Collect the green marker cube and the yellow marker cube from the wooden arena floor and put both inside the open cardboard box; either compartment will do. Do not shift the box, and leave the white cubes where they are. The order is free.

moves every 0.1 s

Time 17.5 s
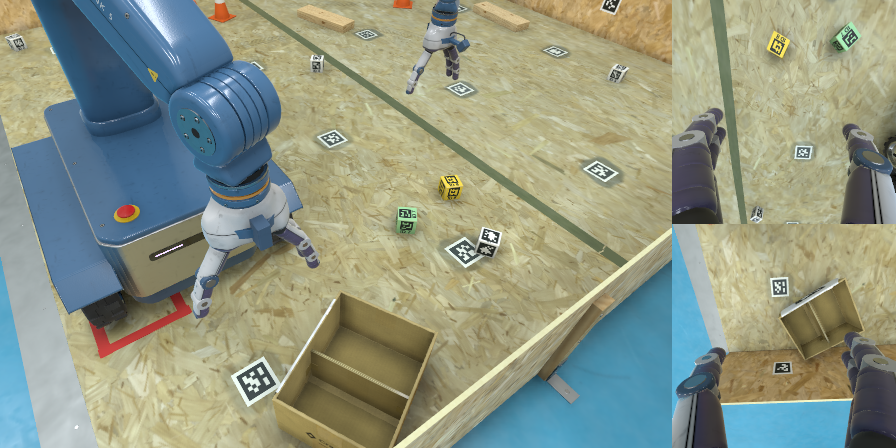C546 R477610336500600500583500556126t500425646i512574647m488574647e421507376 L565638516500600501417500444126t500575645i512426647m488426647e509524529

R498500502 L499500501
R496500502 L499500500
R492500501
R486499499
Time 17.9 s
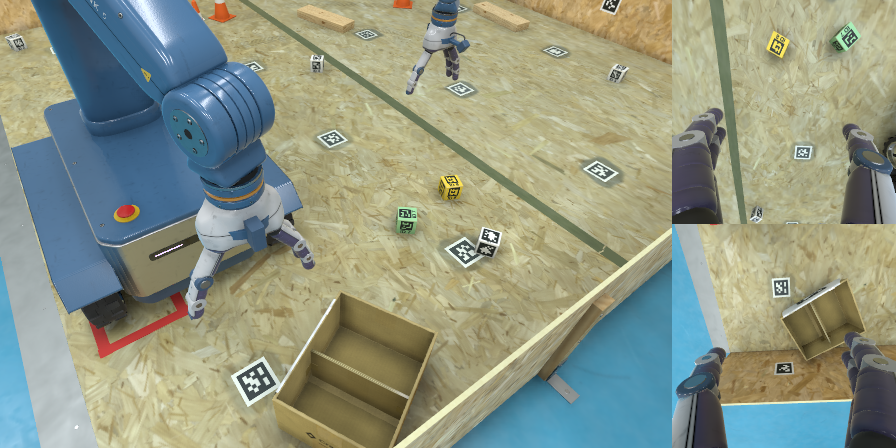C546 R475610335500600500583500556126t500425646i512574647m488574647e420506376 L565638516500600501418500443126t500575645i512426647m488426647e508525530

R480500497
R474501495
R469501495
R466500494 L499500501
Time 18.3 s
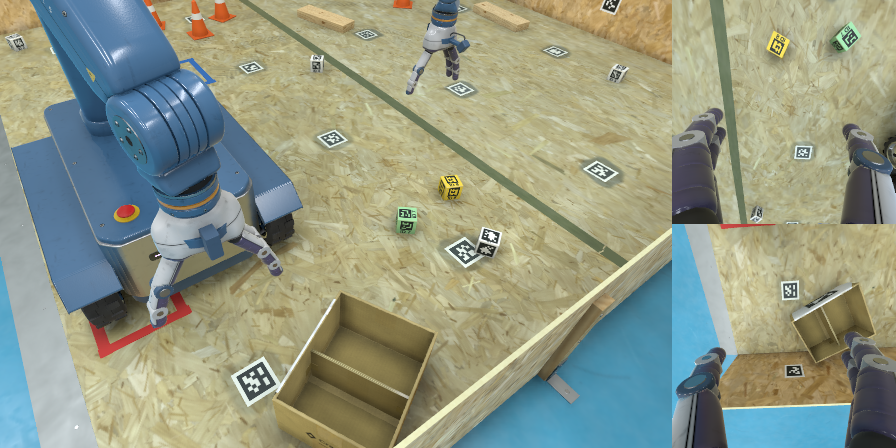C546 R463610332500600500583500556126t500425646i512574647m488574647e418498374 L565638516500600501418500443126t500575645i512426647m488426647e508525530

R467500494
R467500494
R467501495
R467501496
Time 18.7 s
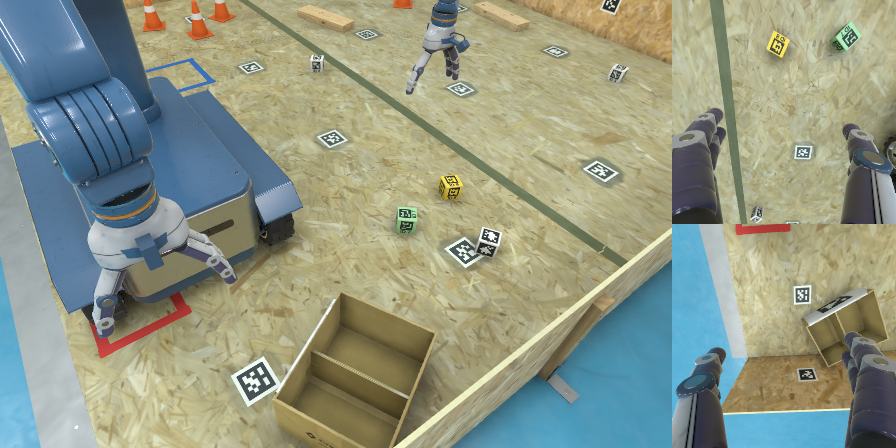C546 R449610329500600500583500556126t500425646i512574647m488574647e413491370 L565638516500600501418500443126t500575645i512426647m488426647e508525529

R467500496
R469500496500500500500
R473500495
R479500496
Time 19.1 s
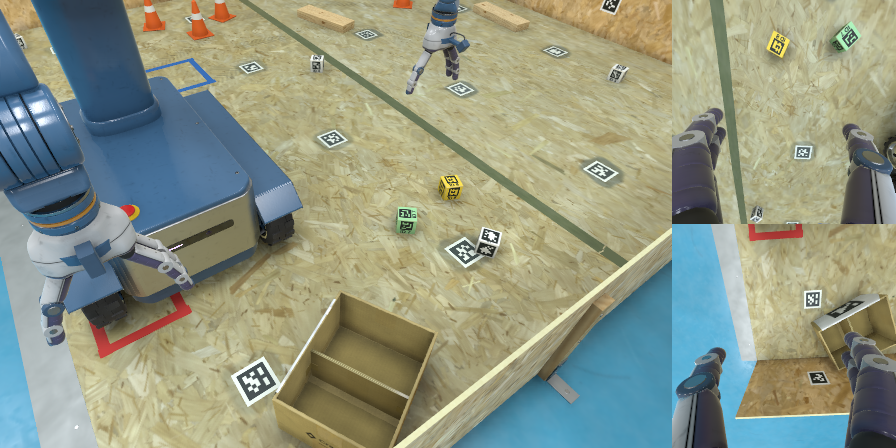C546 R437610327501600500583500556126t500425646i512574647m488574647e407486366 L565638516500600501417500443126t500575645i512426647m488426647e508525529

R485500498
R491500500
hold
R499501501
hold
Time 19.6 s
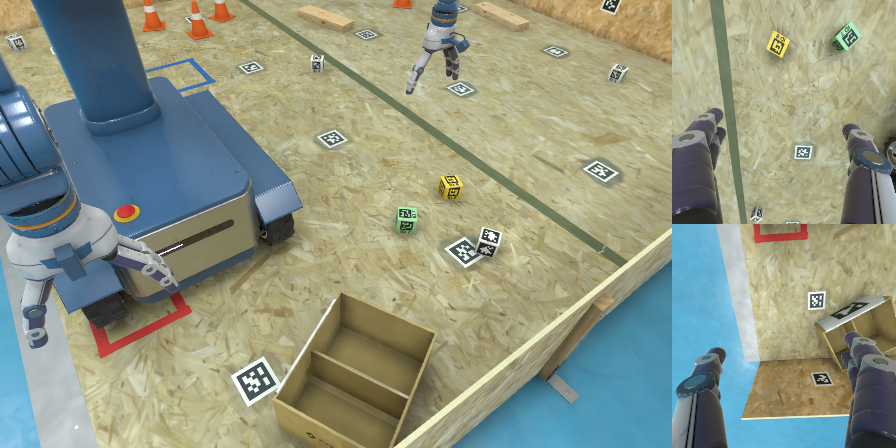C546 R433610326500600500583500556126t500425646i512574647m488574647e405485364 L565638516500600501417500444126t500575645i512426647m488426647e508525529

hold
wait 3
R499501502
hold
hold
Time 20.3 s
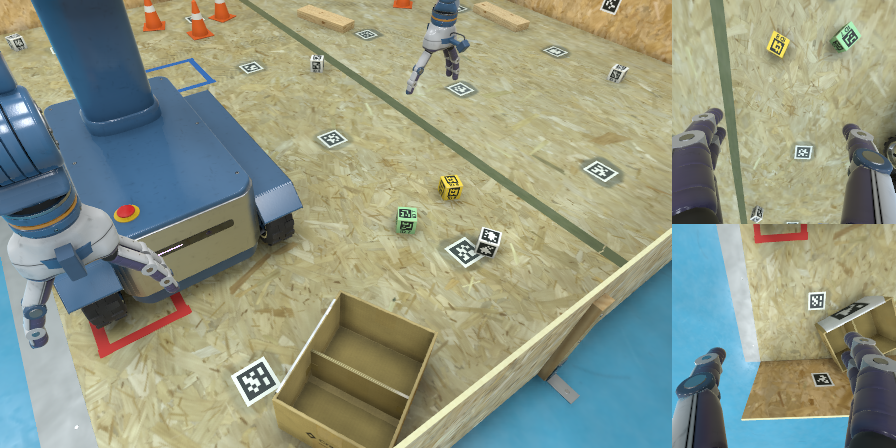C546 R433610326500600500583500556126t500425646i512574647m488574647e405485364 L565638516500600501417500443126t500575645i512426647m488426647e508525529

hold
L500500502
L503499507502499498500
L508499514505498495500
L513498522508496493500
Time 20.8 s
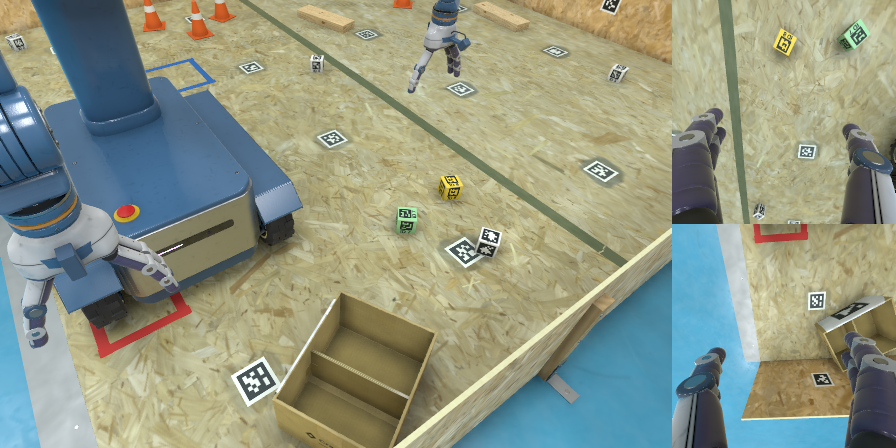C546 R433610326500600500583500556126t500425646i512574647m488574647e405485364 L567638519503600504418505442126t500575645i512426647m488426647e509524529

L518496529511495490500
L524493532512496486500
L528491531512497484500
L531489526511499483500
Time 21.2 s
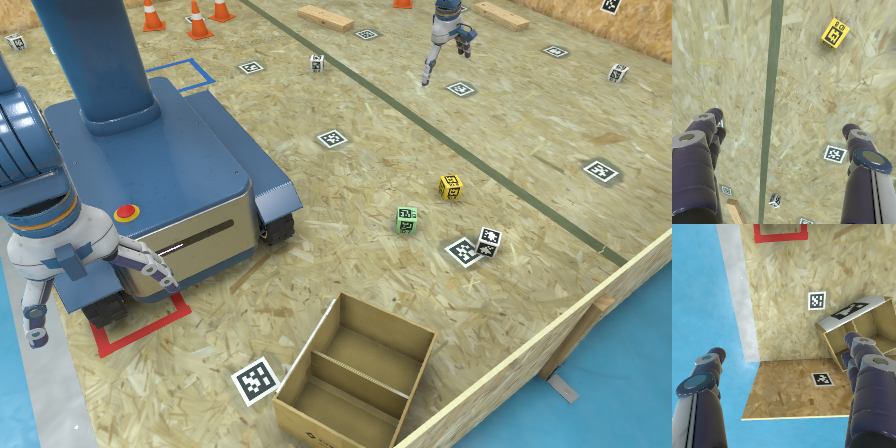C546 R433610326500600500583500556126t500425646i512574647m488574647e405485364 L578635533521595522426530440126t500575645i512426647m488426647e512520526

L533490519508501482500
L530494509504504483500
L523501497500507487500
L512512486497509493500
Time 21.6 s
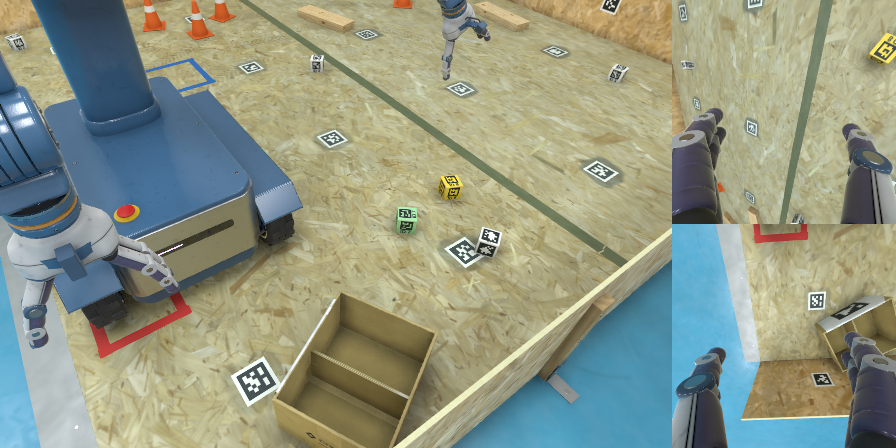C546 R433610326500600500583500556126t500425646i512574647m488574647e405485364 L591631537544586525432550447126t500575645i512426647m488426647e517517516

L501521478493510499500
L509517461489514501500
L521504444487519502500
L518498434487522508500
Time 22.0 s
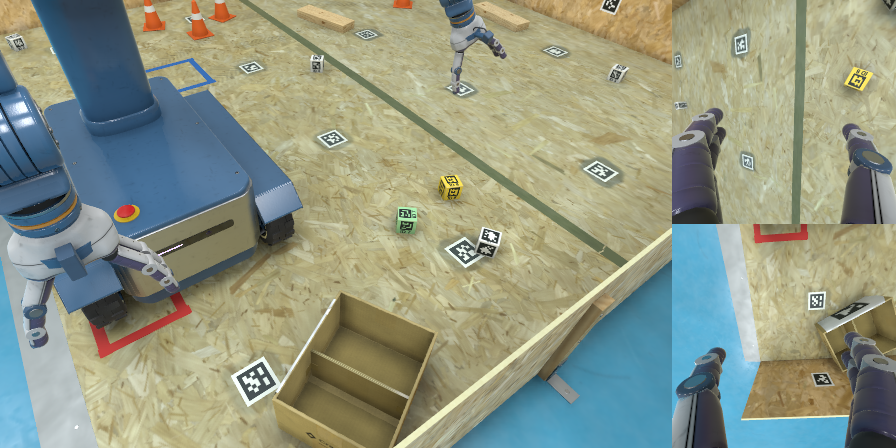C546 R433610326500600500583500556126t500425646i512574647m488574647e405485364 L597634520547588503421543456126t500575645i512426647m488426647e522522504

L506498439491520513500
L494500451496516517500
L487501466501512518500
L484501478505508518500
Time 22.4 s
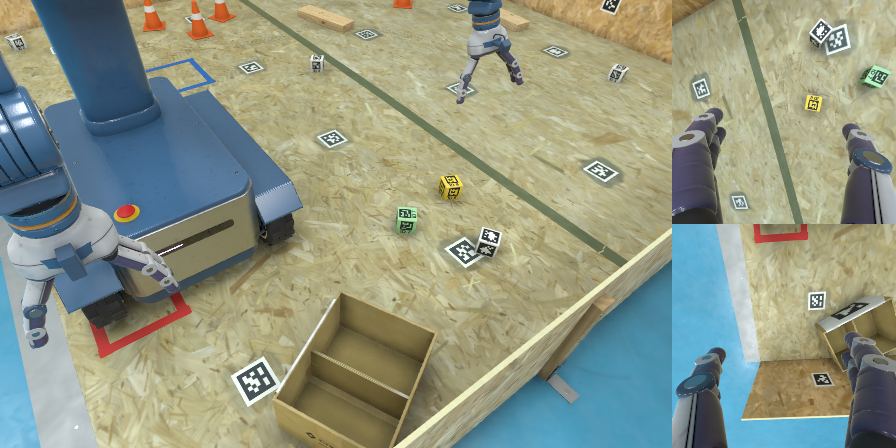C546 R433610326500600500583500556126t500425646i512574647m488574647e405485364 L595634497523597488405520476126t500575645i512426647m488426647e523524494

L484500486507506516500
L486499492508504513500
L489499496507502510500
L492499498505500506500
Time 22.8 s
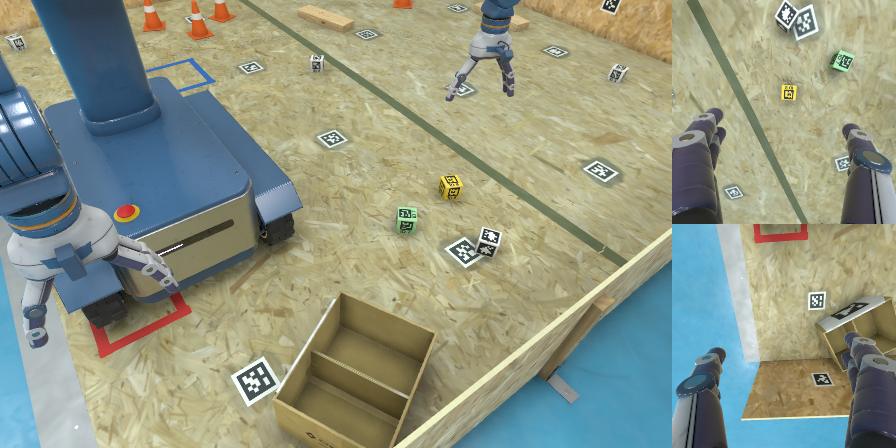C546 R433610326500600500583500556126t500425646i512574647m488574647e405485364 L589633493502600498401502483126t500575645i512426647m488426647e524528487

L495500500503500503500
hold
hold
L499500500
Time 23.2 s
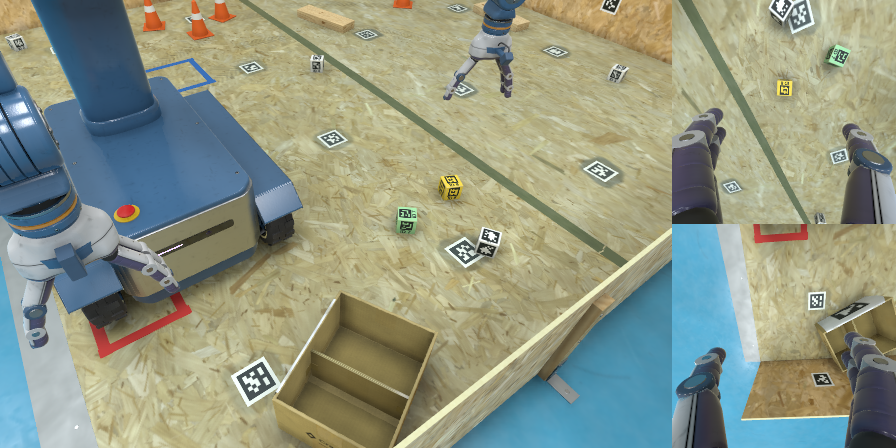C546 R433610326500600500583500556126t500425646i512574647m488574647e405485364 L588633493500600501401500483126t500575645i512426647m488426647e524528486

hold
hold
L498500501
hold
hold
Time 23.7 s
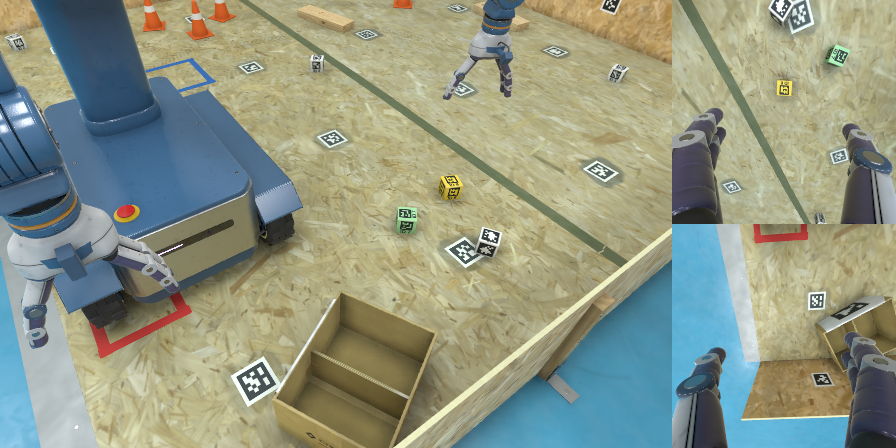C546 R433610326500600500583500556126t500425646i512574647m488574647e405485364 L588633493500600501401500483126t500575645i512426647m488426647e524527486

hold
R500502501 L499502500
R500505501e500511497 L499505500e500506496
R500510501e499516497 L499511500e500511496
R499516502e499521497 L499516500e500517496
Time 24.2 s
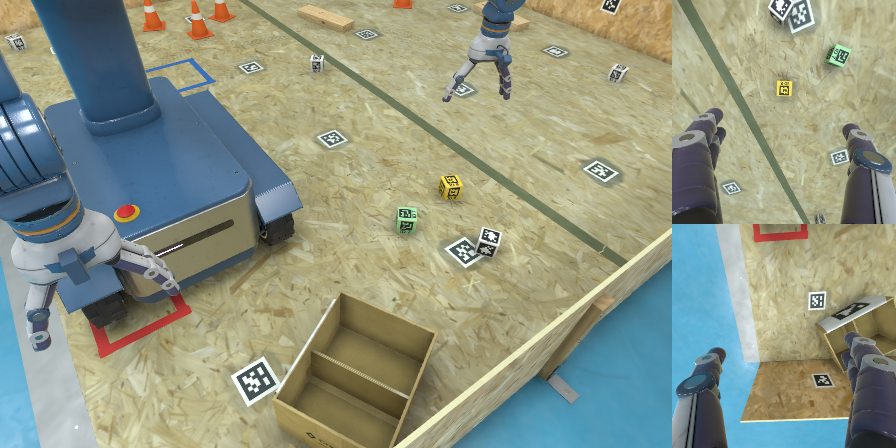C546 R433612326500600500583500556126t500425646i512574647m488574647e405487364 L588636493500600501401500483126t500575645i512426647m488426647e524530486

R499520501e500525496 L499520500e500522495
R500525501e500529495 L499525500e499528494
R500527501e500531495 L499527500e498531494
R500526501e500530496 L499526500e498529495
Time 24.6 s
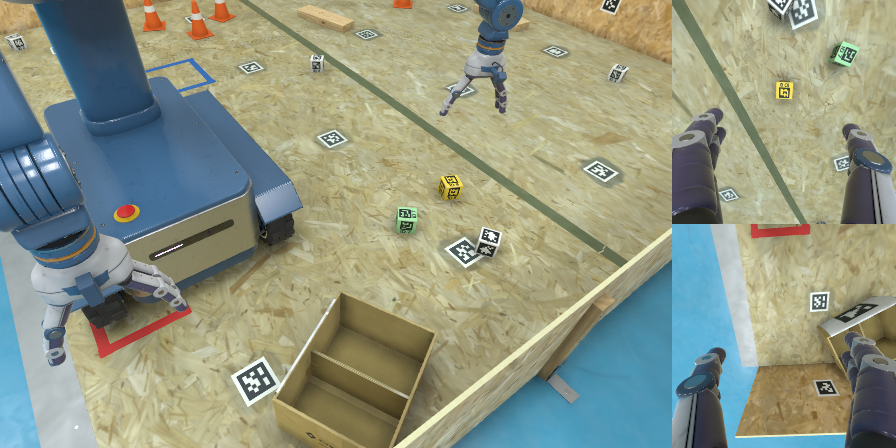C546 R433622327500600500583500556126t500425646i512574647m488574647e406497364 L588646493500600501401500483126t500575645i512426647m488426647e523541486

R499523501e499528497 L499523501e499525496
R499522501e499527497 L500522500e499524497
R500522501e499527497 L500522500e500524497
R500523501e500528497 L499523500e500524497
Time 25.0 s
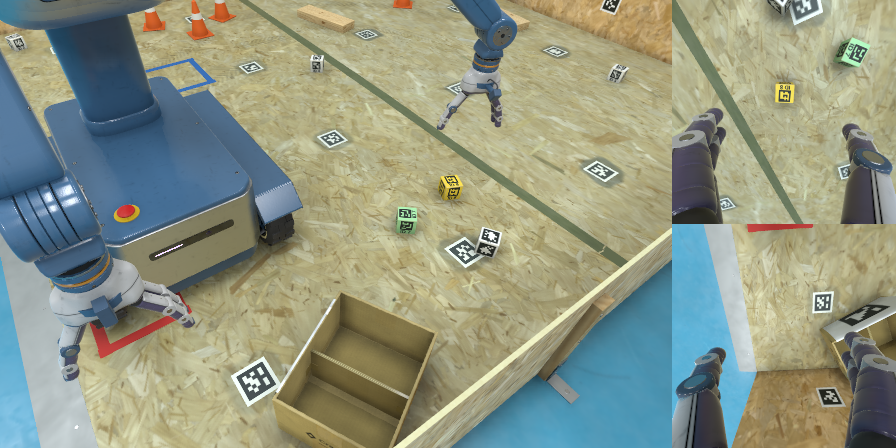C546 R433633327500600500583500556126t500425646i512574647m488574647e406508364 L588656493500600501401500483126t500575645i512426647m488426647e523551485

R500522501e499526497 L499522501e500522497
R499522501e499527497 L499523501e500523497
R500522501e499526497 L499523500e500523497
R500523501e500527497 L499523500e500524497
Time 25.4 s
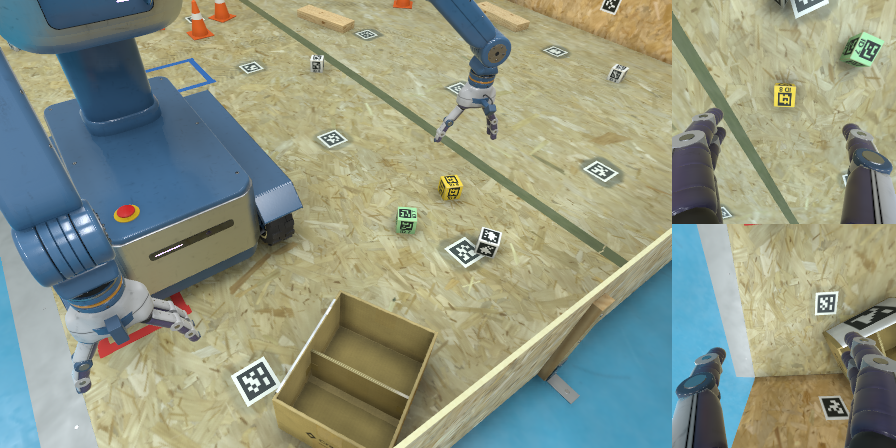C546 R433642327500600500583500556126t500425646i512574647m488574647e405517364 L588665493500600501401500483126t500575645i512426647m488426647e523561486

R500522501e500527497 L499522500e500523497
R499522501e499526497 L500523500e500524497
R499521500e499526497 L500522500e500522497
R500523500e499527497 L499523500e500523497
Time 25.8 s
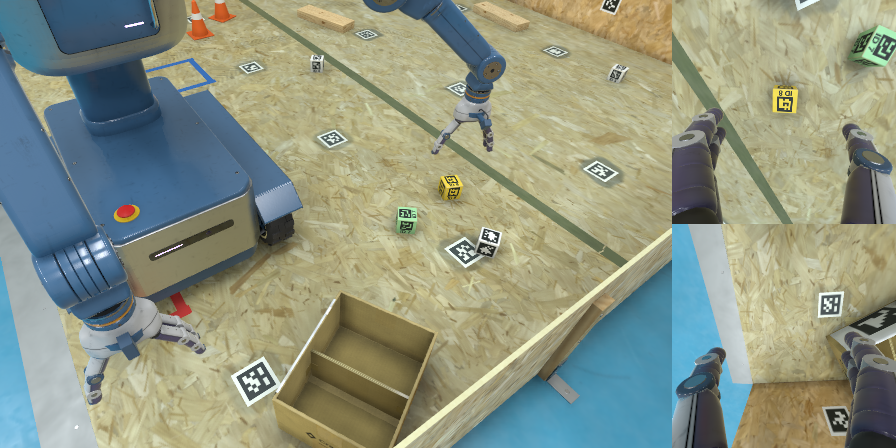C546 R433652327500600500583500556126t500425646i512574647m488574647e405527364 L588675493500600501401500483126t500575645i512426647m488426647e523571485

R500523501e500527497 L499523500e500523497
R500522501e500525498 L499522500e500521498
R500518501e499522499 L500518500e501516499
R500512501e499517499 L500513500e502510500
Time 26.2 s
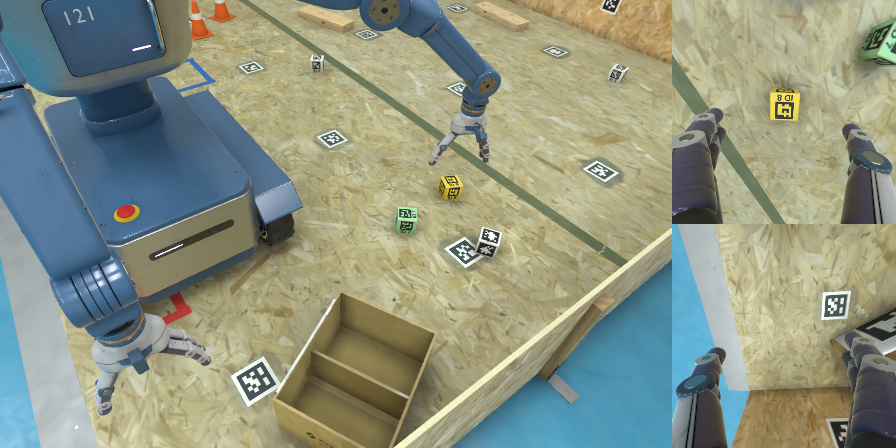C546 R433661327500600500583500556126t500425646i512574647m488574647e405536364 L588684493500600501401500483126t500575645i512426647m488426647e523579486

R499507501 L500507500
hold
hold
hold
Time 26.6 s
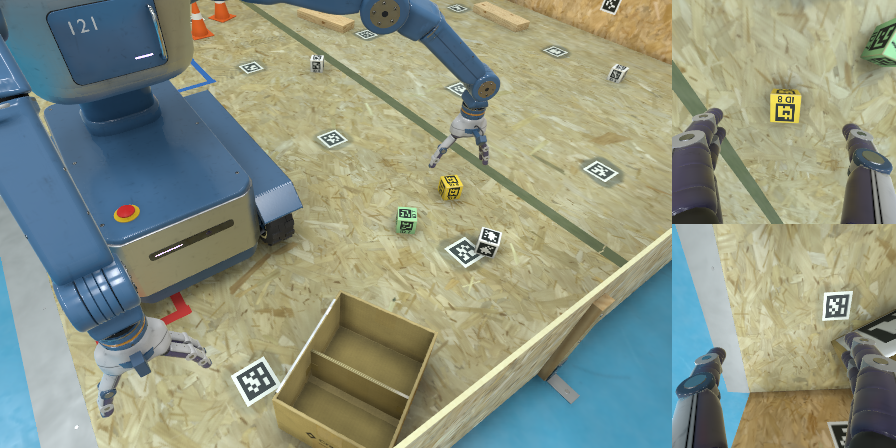C546 R433662327500600500583500556126t500425646i512574647m488574647e405538364 L588685493500600501401500483126t500575645i512426647m488426647e524580486

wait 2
R500500501
hold
Re499505499 L499500501e502497500
Re498506500 Le502495502
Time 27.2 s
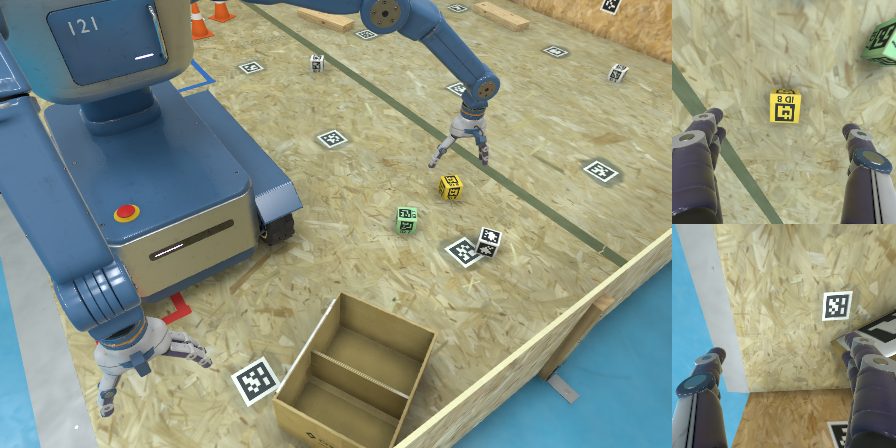C546 R433662327500600500583500556126t500425646i512574647m488574647e405538364 L588685493500600501401500483126t500575645i512426647m488426647e524580486

Re498506501 Le502496503
Re498506502 Le502497504
Re497508502 Le501498506
R500500500e497508503 Le501499507
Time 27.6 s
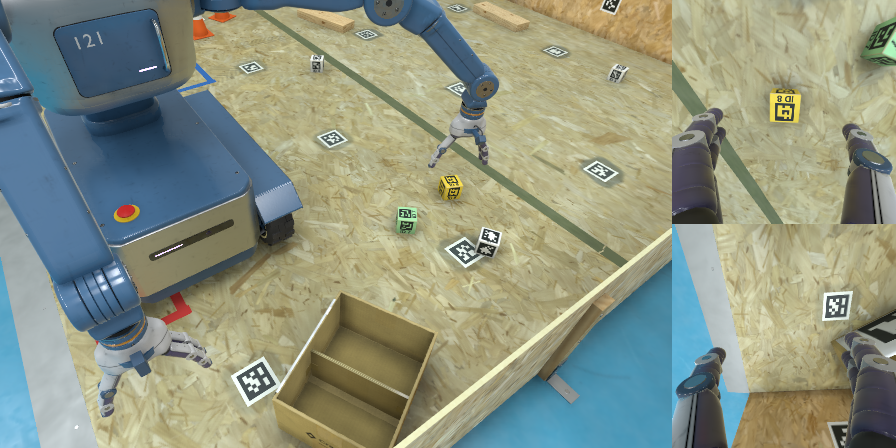C546 R433662327500600500583500556126t500425646i512574647m488574647e404539366 L588685493500600500401500483126t500575645i512426647m488426647e525578490

Re497509503 L500500500e500500509
Re496509504 Le499501511
Re496510504 Le498503512
Re496510504 Le497505512
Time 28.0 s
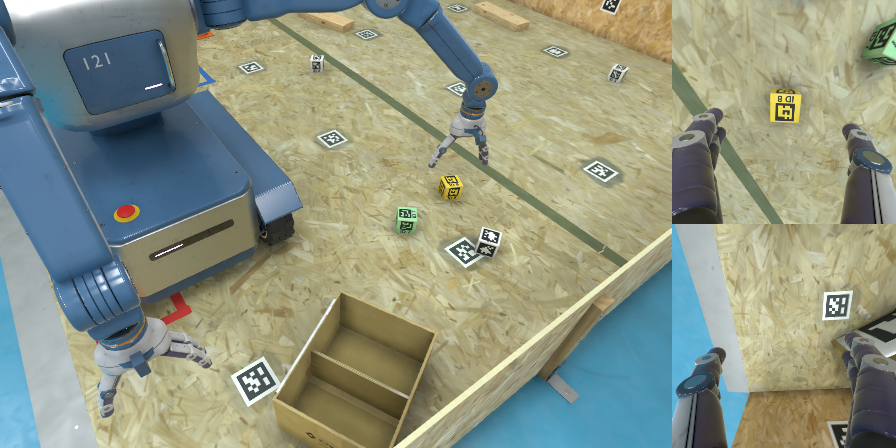C546 R433662326500600500583500556126t500425646i512574647m488574647e403542369 L588685493500600500401500483126t500575645i512426647m488426647e524579496

Re496511504 Le497507513
Re496511504 Le496509514
Re496512504 L499501500e496511514
Re496512503 Le495512513
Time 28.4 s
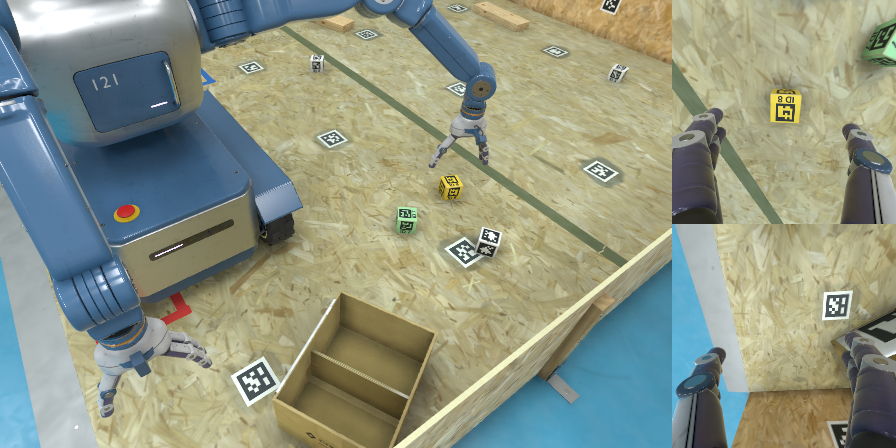C546 R433662327500600500583500556126t500425646i512574647m488574647e401545372 L588685493500600500401500483126t500575645i512426647m488426647e522583505

Re496512503 Le496512512
Re497511502 Le496512510
Re497510500 Le497510507
Re498510499 Le498509505
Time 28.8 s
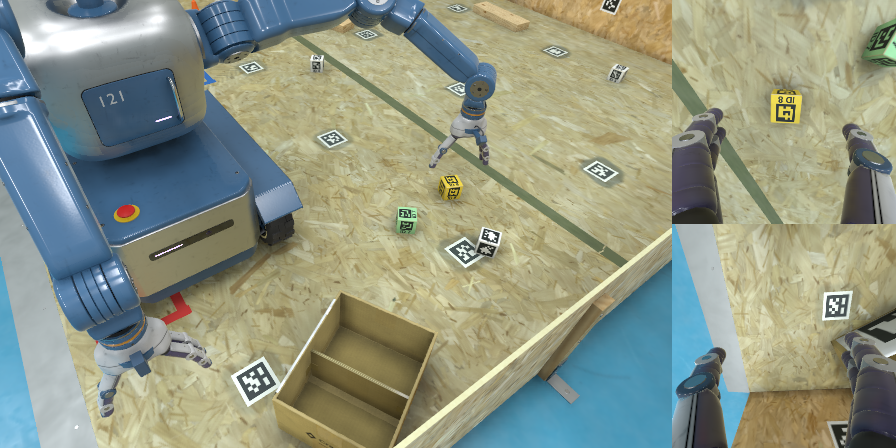C546 R433662327500600500583500556126t500425646i512574647m488574647e400548375 L588685493500600500401500483126t500575645i512426647m488426647e519590511

L498501501
R500502501e499507497 Le500503500
hold
hold
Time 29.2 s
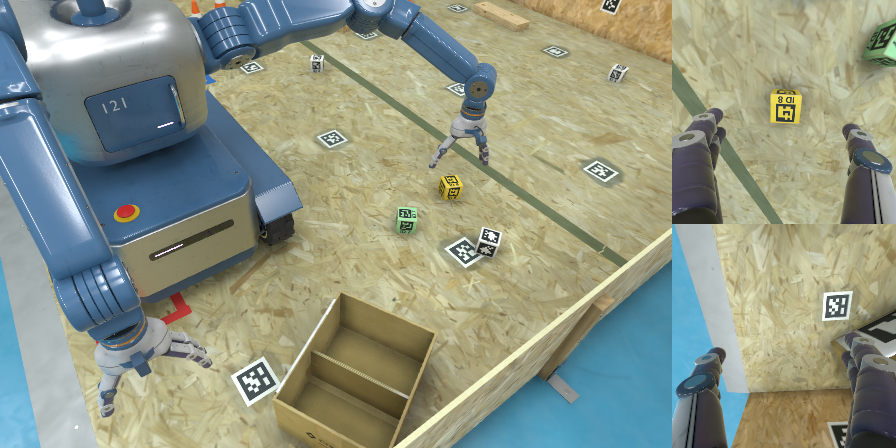C546 R433662327500600500583500556126t500425646i512574647m488574647e399549376 L588686493500600500401500483126t500575645i512426647m488426647e518593514

hold
hold
L497503501t500496500i500505500m500505500
L497506501t500488500i500512500m500512500
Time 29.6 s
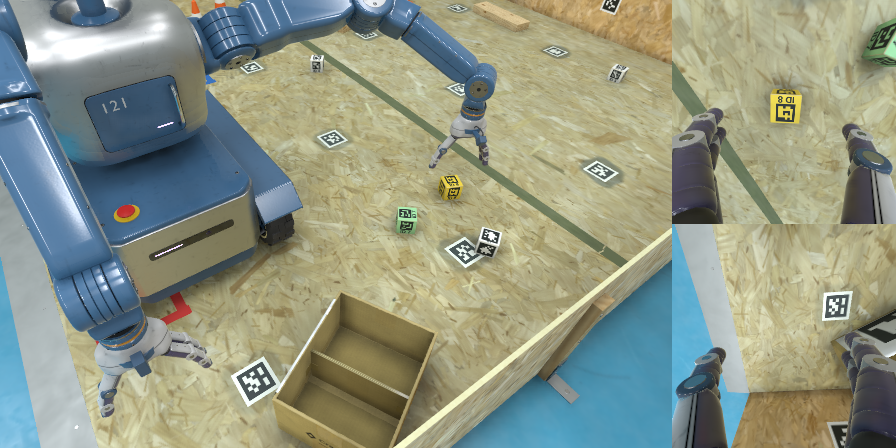C546 R433662327500600500583500556126t500425646i512574647m488574647e399549376 L588686493500600500401500483126t500574646i512427647m488427647e518593514

L498509500t500488500i500512500m500512500
L498512499t500490500i500511500m500511500
L498515500t500493500i500511500m500511500
L498518500t500495500i500511500m500511500
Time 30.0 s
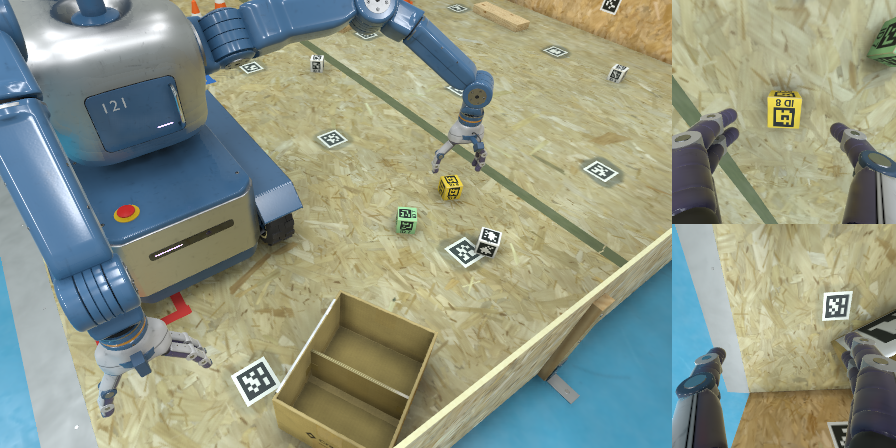C546 R433662327500600500583500556126t500425646i512574647m488574647e399549376 L588691493500600501401500483100t500560646i512443647m488443647e520592509

L498519500500500499500t500495500i500511500m500511500
L498519501t500494500i500504500m500504500
L499518501t500492500i500504500m500504500
L500518500t500496500i500500499m500500499
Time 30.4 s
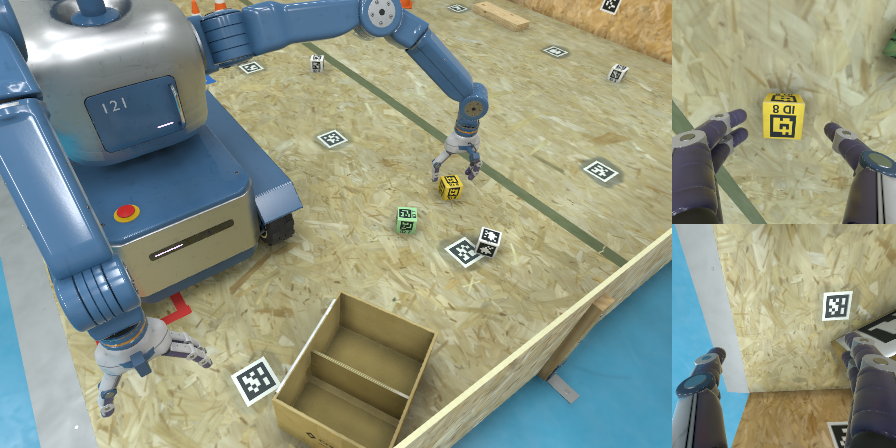C546 R433662327500600500583500556126t500425646i512574647m488574647e399549376 L587699493500600501401500483084t500553646i512452647m488452647e522594502

L500516500t500499500i500505500m500505500
L501513500t500498499i500501500m500501500
L501511500t500499499i500502500m500502500
L500509500t500491500i500506500m500506500
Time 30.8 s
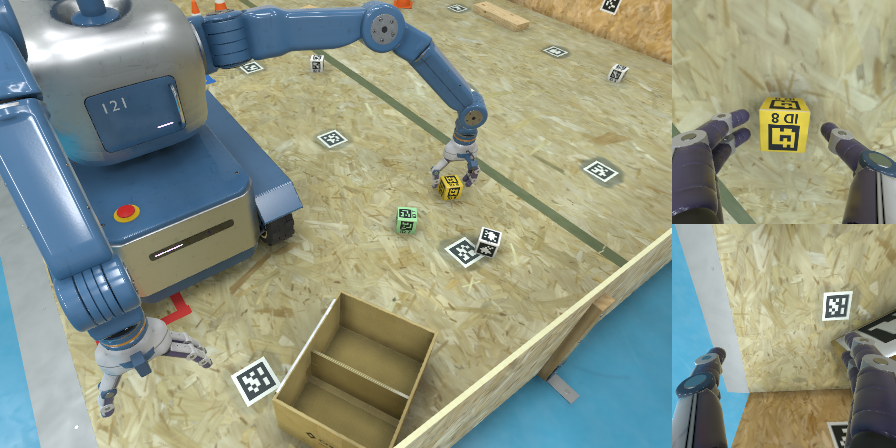C546 R433662327500600500583500556126t500425646i512574647m488574647e399549376 L587705493500600501401500483078t500550645i512454647m488454647e524598496

L500505500t500498500i500499500m500499500
Lt500499500i500498500m500498500
hold
hold
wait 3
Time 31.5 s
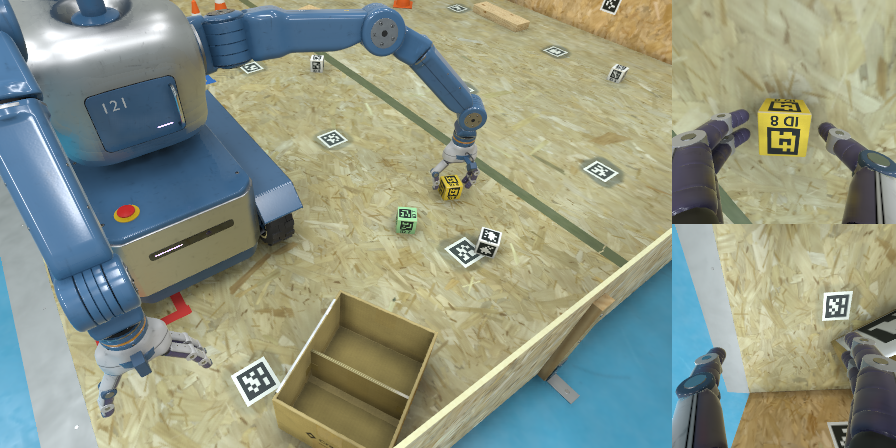C546 R433662327500600500583500556126t500425646i512574647m488574647e399549376 L587706493500600501401501483076t500547645i512454647m488454647e524599496

L501502500
hold
L500501500
hold
hold
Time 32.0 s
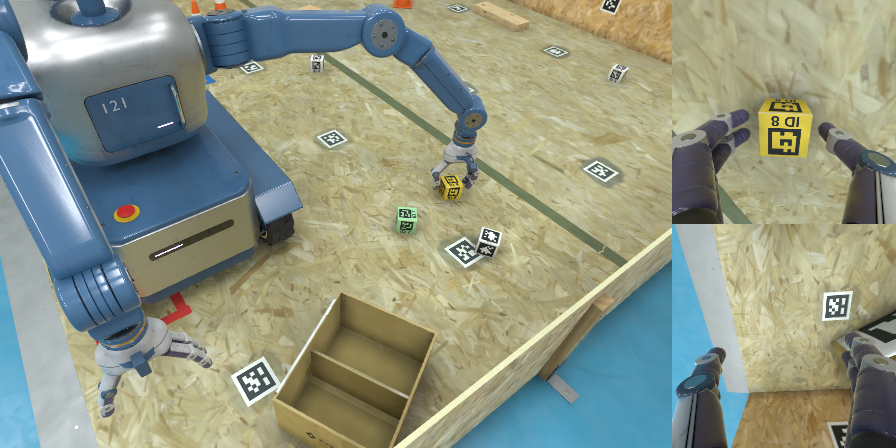C546 R433662327500600500583500556126t500425646i512574647m488574647e399549376 L588706493500600501401501483076t500547645i512454647m488454647e524599495

Lt500495500i500505500m500505500
hold
Lt500495500i500505500m500505500
Lt500495500i500505500m500505500
Lt500495500i500505500m500505500
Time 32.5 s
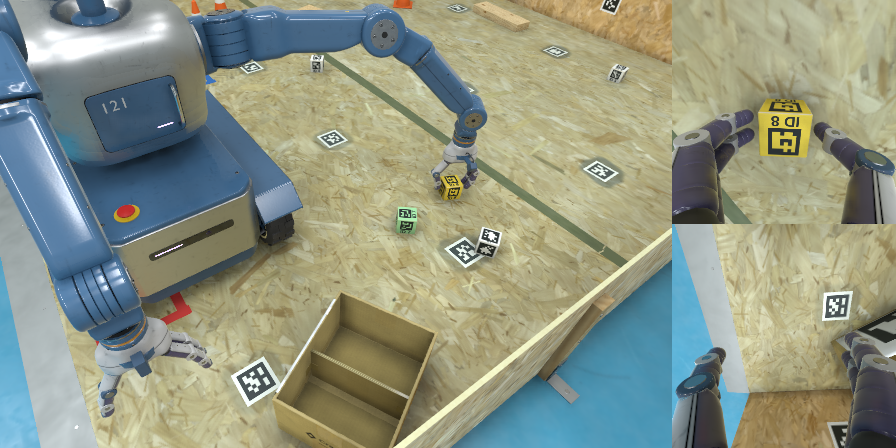C546 R433662327500600500583500556126t500425646i512574647m488574647e399549376 L588706493500600501401501483065t500541645i512460647m488460647e524599495

Lt500495500i500505500m500505500
Lt500495500i500505500m500505500
Lt500495500i500505500m500505500
Lt500495500i500505500m500505500
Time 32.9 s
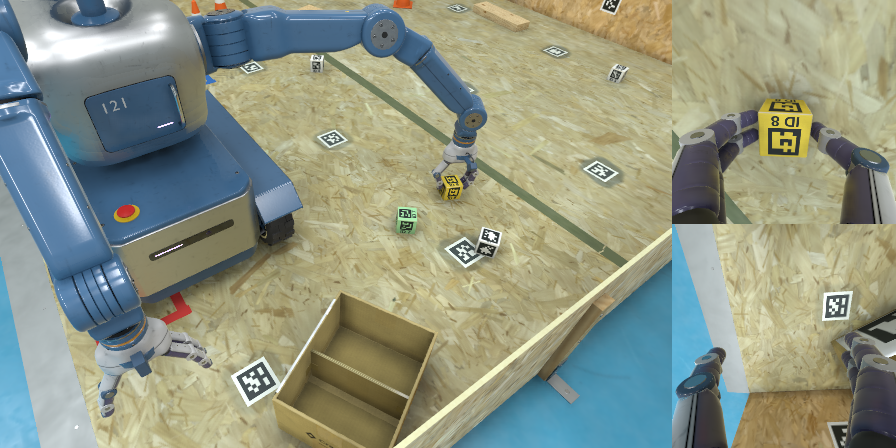C546 R433662327500600500583500556126t500425646i512574647m488574647e399549376 L588706493500600501401501483053t500535646i512465647m488465647e524599495

Lt500495500i500505500m500505500
Lt500500499i500501500m500505500
Lt500494499i500504499m500504499
Lt500487497i500509498m500508498
Lt500481495i500513497m500512497
Lt500483496
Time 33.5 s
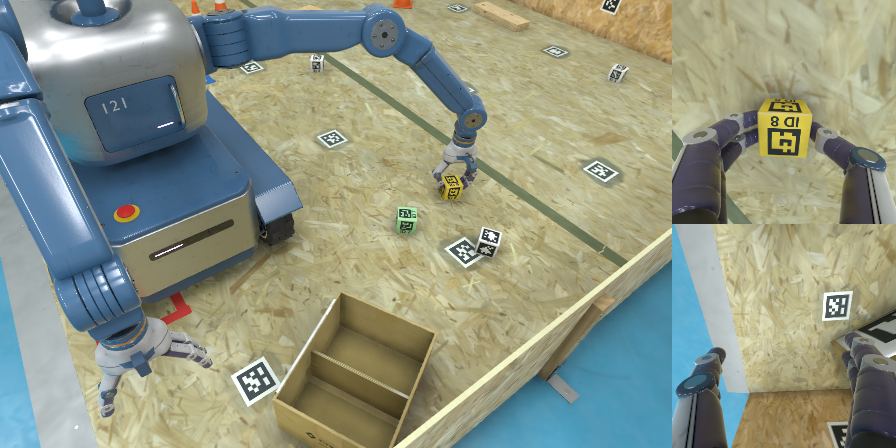C546 R433662327500600500583500556126t500425646i512574647m488574647e399549376 L588706493500600501401500483047t500532645i512468646m488468646e524599495

Lt500483496i500513497m500513497
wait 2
L500494500
L500486500
L500478499499501500500
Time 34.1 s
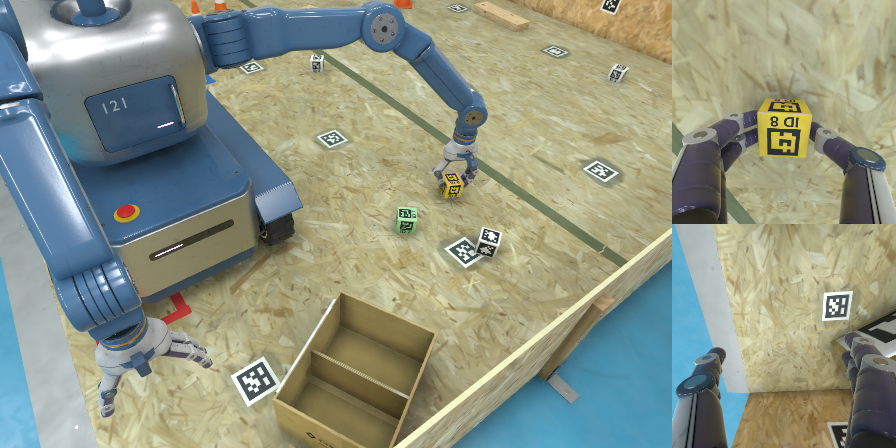C546 R433662327500600500583500556126t500425646i512574647m488574647e399549376 L588703493501600501401501483047t500532645i512468646m488468646e524597498

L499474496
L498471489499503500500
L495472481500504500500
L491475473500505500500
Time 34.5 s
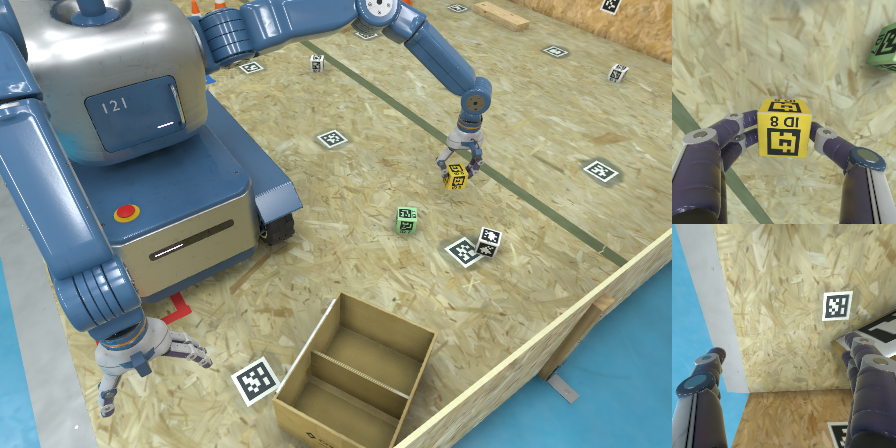C546 R433662327500600500583500556126t500425646i512574647m488574647e399549376 L587691488501600500401501487047t500532645i512468646m488468646e520591508

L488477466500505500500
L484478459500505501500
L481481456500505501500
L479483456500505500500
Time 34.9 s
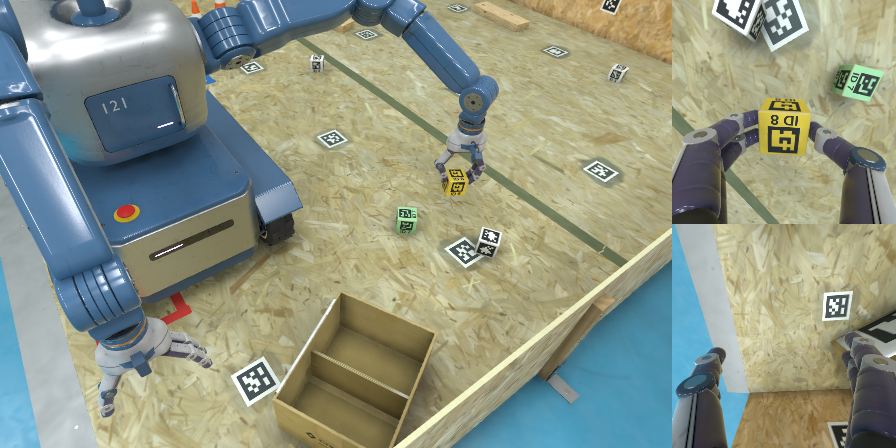C546 R433662327500600500583500556126t500425646i512574647m488574647e399549376 L581682470500600500400500494042t500529645i512470646m488470646e520585507

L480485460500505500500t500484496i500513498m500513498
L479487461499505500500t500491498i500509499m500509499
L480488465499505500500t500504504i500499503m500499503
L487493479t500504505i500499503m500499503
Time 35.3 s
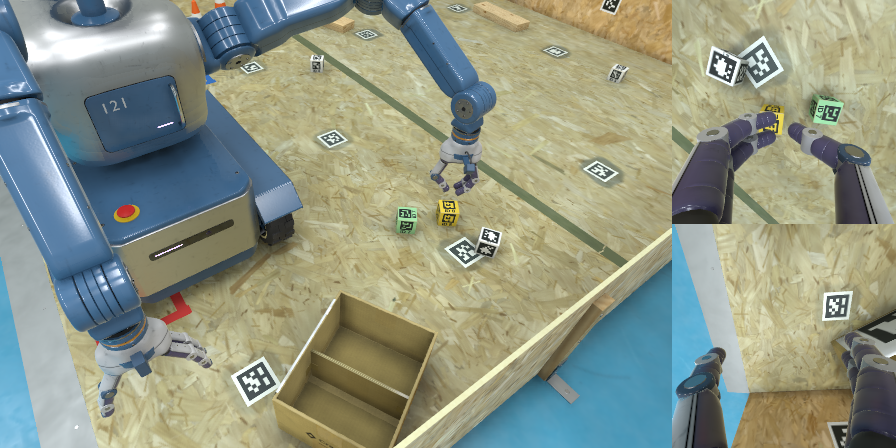C546 R433662327500600500583500556126t500425646i512574647m488574647e399549376 L573676453501600500400501502013t500514642i512483644m488483644e520576499

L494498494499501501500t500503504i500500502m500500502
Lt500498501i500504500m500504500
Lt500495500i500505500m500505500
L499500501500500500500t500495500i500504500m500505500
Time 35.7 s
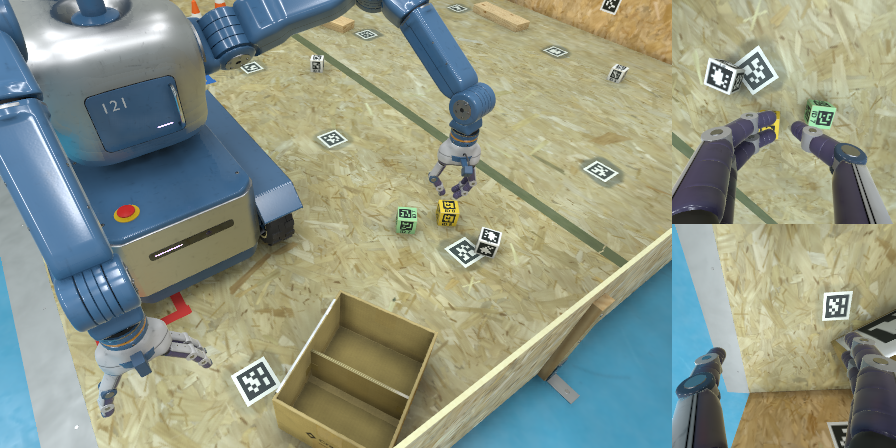C546 R433662327500600500583500556126t500425646i512574647m488574647e399549376 L571675451500600500400500503014t500515645i512484646m488484646e520575498

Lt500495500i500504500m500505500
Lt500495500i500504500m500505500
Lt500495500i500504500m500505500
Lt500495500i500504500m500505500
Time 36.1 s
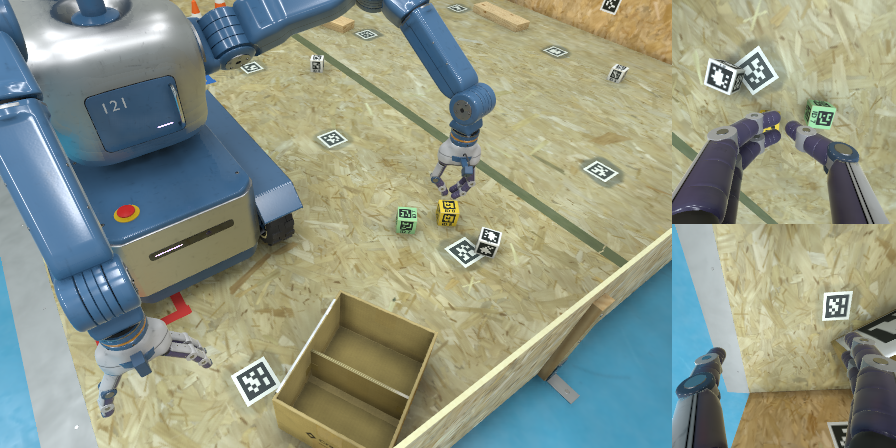C546 R433662327500600500583500556126t500425646i512574647m488574647e399549376 L571675451500600500400500503003t500509646i512489646m488490647e520575498

L499501502t500512500i500491500m500490500
L500503504t500525500i500478500m500477500
L501505506t500531501i500472501m500471501
L502507507t500526500i500474500m500473500
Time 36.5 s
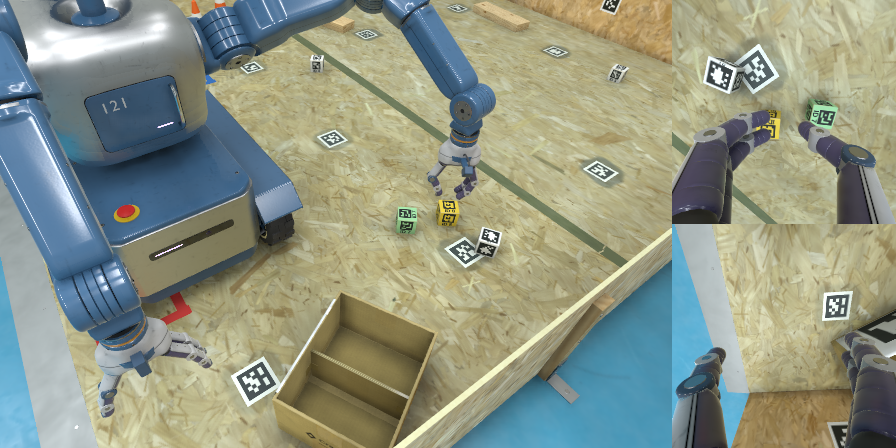C546 R433662327500600500583500556126t500425646i512574647m488574647e399549376 L572677452500600500400500503040t500529646i512472647m488473647e520576498

L503509509500501500500t500516499
L505511511
L506512512
L506512512500501499500
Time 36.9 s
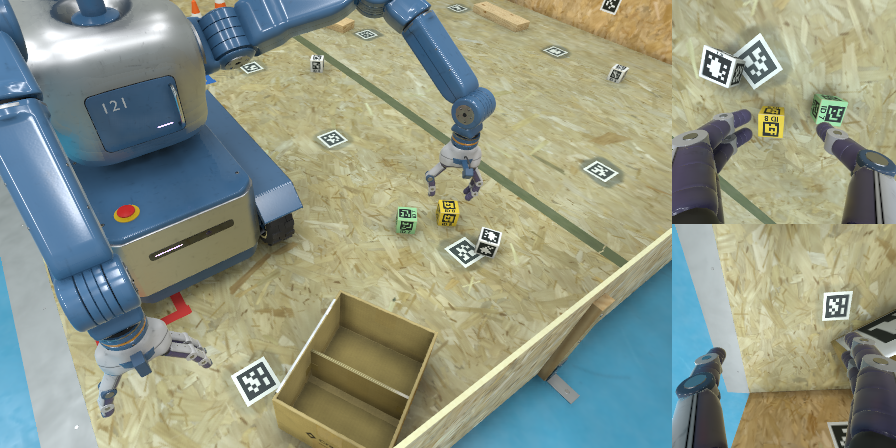C546 R433662327500600500583500556126t500425646i512574647m488574647e399549376 L574681456500600500400500504072t500545645i512456647m488456647e521579498

L506513512
L505514512500501500500
L505514512
L505514513
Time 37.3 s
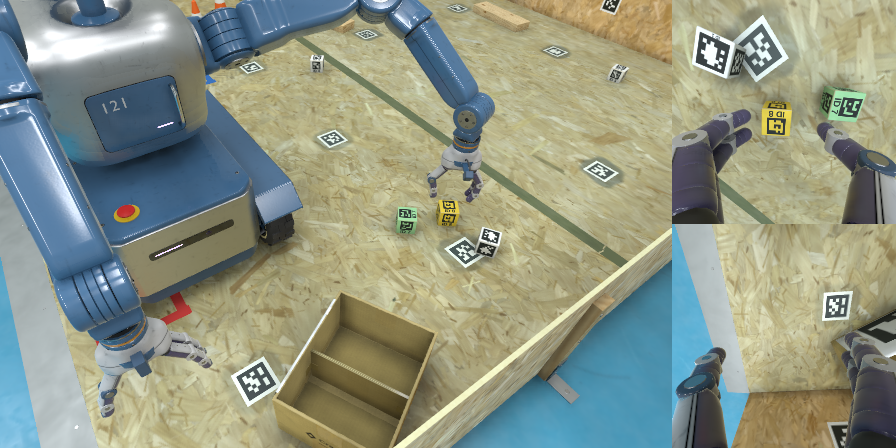C546 R433662327500600500583500556126t500425646i512574647m488574647e399549376 L577687461500600500400500505072t500545645i512456647m488456647e522582497

L505513513500501500500
L505511511
L504509509
L503506506
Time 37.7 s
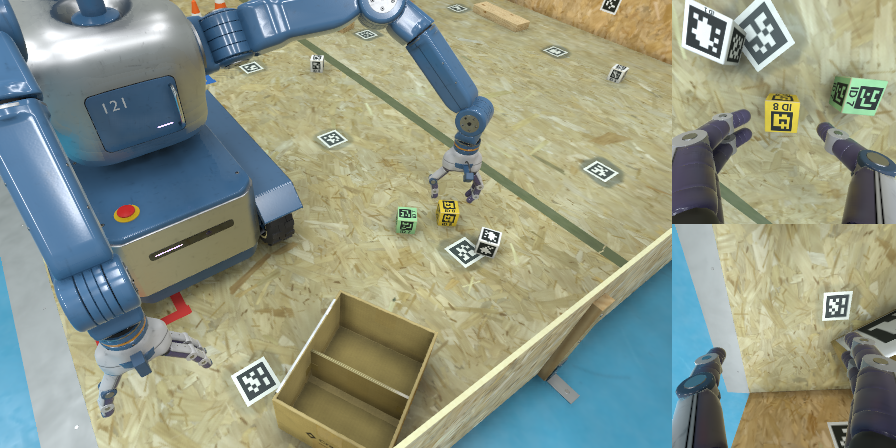C546 R433662327500600500583500556126t500425646i512574647m488574647e399549376 L580692465500600500400500506072t500545645i512456647m488456647e523585495

L502504504
hold
hold
hold
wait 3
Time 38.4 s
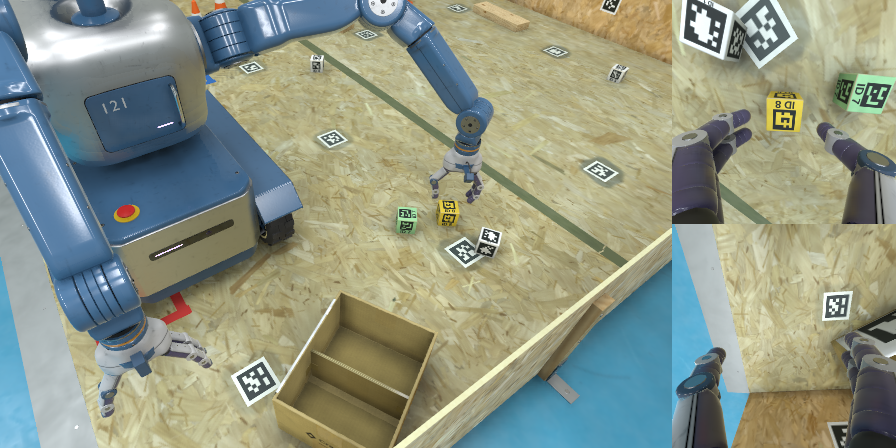C546 R433662327500600500583500556126t500425646i512574647m488574647e399549376 L580693466500600500400500506072t500545645i512456647m488456647e523585494

L499500501
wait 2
L499503500
L499506500
L499509500
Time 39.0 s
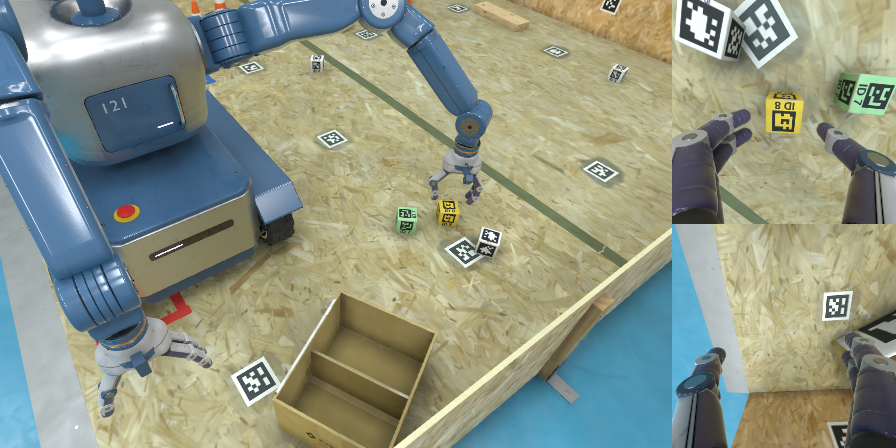C546 R433662327500600500583500556126t500425646i512574647m488574647e399549376 L580695466500600500400500506072t500545645i512456647m488456647e523586493

L499511500
L500516500500501499500
L500519499
L499519500
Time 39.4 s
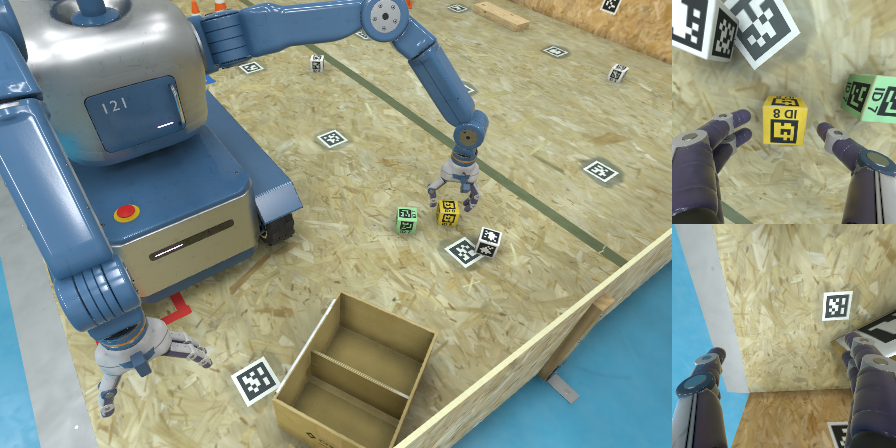C546 R433662327500600500583500556126t500425646i512574647m488574647e399549376 L580702466500600500400500507072t500545645i512456647m488456647e524589488

L499518501500500500500
L499516500
L499513500
L499510500
